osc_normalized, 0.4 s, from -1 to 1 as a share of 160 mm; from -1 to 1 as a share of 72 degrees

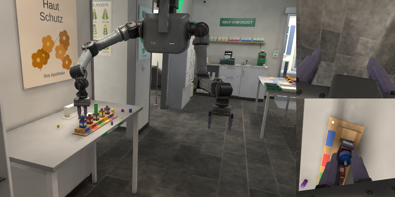R 476 -410 986, 0 0 -100, 39 -92 0, 25. L 465 420 1026, 0 0 -100, 0 -100 0, 94. Base. Camera 1745 386 1473, -93 -27 -24, -29 96 3

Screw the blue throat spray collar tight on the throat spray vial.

[0.000, 0.000, 0.000, 0.004, -0.005, -0.574, 0.99, 0.000, 0.000, 0.000, 0.000, 0.000, 0.000, -1.00, 0.000, 0.000, 0.000]
